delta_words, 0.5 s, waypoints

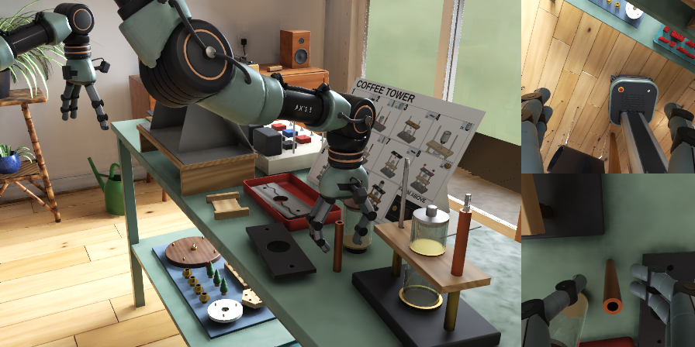R 145 460 868, 0 100 0, -96 0 -28, 49, tips 0 -34 145, 12 33 146, -12 33 146. L -426 332 1253, 0 100 0, 77 0 -64, 126, tips 0 75 145, 12 -74 147, -12 -74 147. Base. Camera 525, 0 36 93, 100 0 0

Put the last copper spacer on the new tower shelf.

R left 1 up 2 close 15t500509500i500493500m500491500 L right 0 B500500500
